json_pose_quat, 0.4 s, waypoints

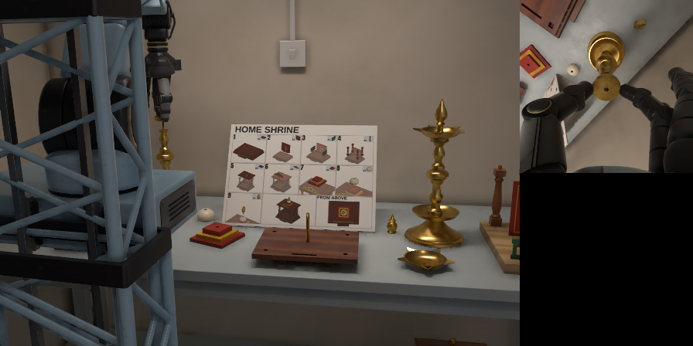R 777 226 303, 0 0 -100, 78 62 0, 37, tips 0 -31 176, 30 95 176, 0 29 177, -30 95 176. Camera -702 -481 521, 93 26 -25, 26 -96 -2
{"arm": {"position": [0.777, 0.226, 0.303], "rotation": [0.001, -0.435, -0.900, 0.002], "gripper": 0.037, "thumb": [0.000, -0.031, 0.176], "index": [0.030, 0.095, 0.176], "middle": [0.000, 0.029, 0.177], "ring": [-0.030, 0.095, 0.176]}}

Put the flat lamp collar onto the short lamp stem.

{"arm": {"position": [0.777, 0.224, 0.302], "gripper": 0.023, "thumb": [0.000, -0.019, 0.173], "middle": [0.000, 0.012, 0.172]}}
